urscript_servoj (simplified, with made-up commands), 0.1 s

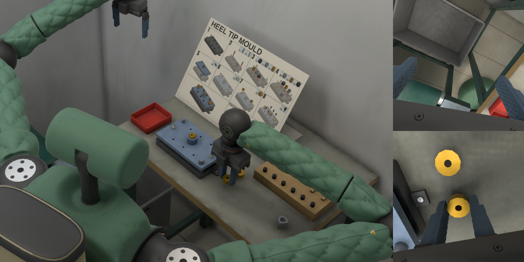R joints 92 47 -79 135 -80 98 -77, 516 -117 32, -1 0 -100, -24 -97 0, 29. L joints 95 57 -69 90 93 -115 34, 797 453 188, 0 0 -100, 0 -100 0, 110. Torso joints 449. Camera -594 -631 1283, 65 37 -66, 54 -84 6
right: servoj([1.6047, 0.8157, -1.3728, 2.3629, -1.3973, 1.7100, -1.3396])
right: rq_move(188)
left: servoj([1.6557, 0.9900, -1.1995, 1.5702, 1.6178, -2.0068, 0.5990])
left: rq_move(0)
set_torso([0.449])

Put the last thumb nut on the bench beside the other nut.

right: servoj([1.6180, 0.8177, -1.3988, 2.3639, -1.4040, 1.6909, -1.3427])
right: rq_move(210)
left: servoj([1.6566, 0.9895, -1.1990, 1.5691, 1.6179, -2.0080, 0.5986])
set_torso([0.448])
